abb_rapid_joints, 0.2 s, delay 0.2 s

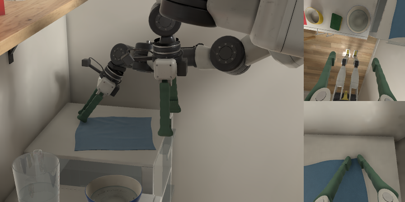R joints 73 0 31 38 6 -58 -45, 851 -379 900, 55 13 -82, 23 -97 0, 21. L joints 121 1 -98 83 -84 15 172, 506 0 1082, -6 0 -100, 0 -100 0, 124. Torso joints 522. Camera 351 1103 1582, 17 -91 -38, -98 -18 1
T_ROB_R: MoveAbsJ [73.2,0.0,30.5,37.7,5.7,-57.5,-44.5], vmax, fine, tool0;
T_ROB_R: g_MoveTo 21.4;
T_ROB_L: MoveAbsJ [121.0,0.5,-98.3,83.0,-83.5,15.0,172.3], vmax, fine, tool0;
T_ROB_L: g_MoveTo 124.0;
Set_torso [522.2];

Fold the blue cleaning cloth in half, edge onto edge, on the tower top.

T_ROB_R: MoveAbsJ [72.4,-1.0,29.8,39.5,6.6,-58.6,-44.3], vmax, fine, tool0;
T_ROB_R: g_MoveTo 12.9;
T_ROB_L: MoveAbsJ [121.2,0.5,-98.2,83.0,-83.7,15.1,172.3], vmax, fine, tool0;
